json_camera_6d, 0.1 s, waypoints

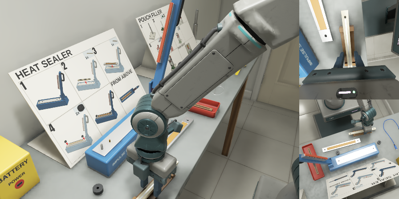R 3 219 608, 0 83 55, 78 35 -52, 31. Camera 544, 0 -83 -55
{"arm": {"position": [0.003, 0.219, 0.608], "rotation": [0.626, -0.432, 0.650, 0.780, 0.348, -0.520], "gripper": 0.031}}

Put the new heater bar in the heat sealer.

{"arm": {"position": [0.003, 0.219, 0.607], "rotation": [0.625, -0.432, 0.650, 0.781, 0.343, -0.522], "gripper": 0.007}}
